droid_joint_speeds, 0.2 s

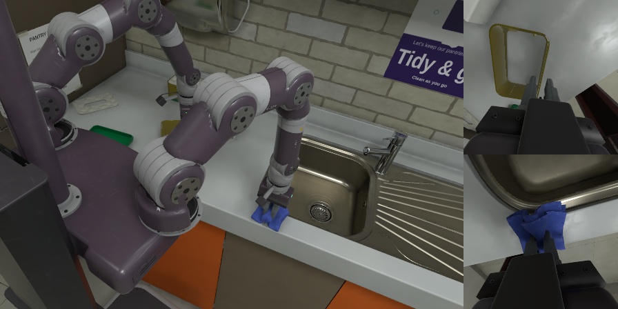R joints 20 47 30 93 -1 8 -23, 398 -310 24, 0 0 -100, 7 -100 0, 16. L joints -15 46 13 93 -3 27 -32, 479 84 117, 2 2 -100, -76 -65 -3, 20. Torso joints 880. Base. Camera -259 -466 833, 67 33 -67, 52 -85 11

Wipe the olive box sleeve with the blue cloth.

[0.00, -0.08, 0.00, 0.06, -0.01, 0.01, 0.01, 0.91, 0.08, 0.04, -0.02, -0.06, 0.01, 0.05, -0.08, 0.68, 0.000, 0.000, 0.000, 0.00]
